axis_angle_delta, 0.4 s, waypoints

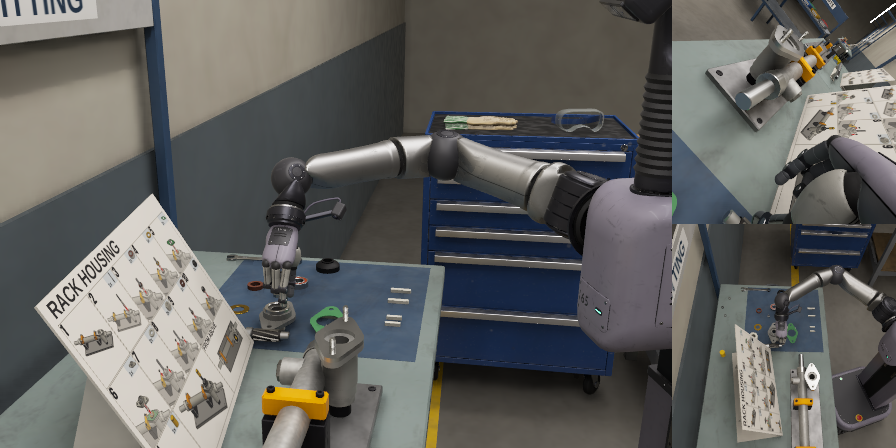R 536 -227 90, 0 0 -100, 33 94 0, 18, tips 12 18 104, 13 60 105, 5 36 63, -8 34 55. Base. Camera 593 850 572, -12 -94 -31, -99 13 -1

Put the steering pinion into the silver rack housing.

position: 0.7 -1.0 -4.6; rotation: 0.03 0.02 1.00 2.0; gripper: 1.8; thumb: 0.0 0.1 0.0; index: 0.0 0.0 0.0; middle: 0.0 0.0 0.0; ring: 0.0 0.0 0.0
base: 0.0 0.0 0.0
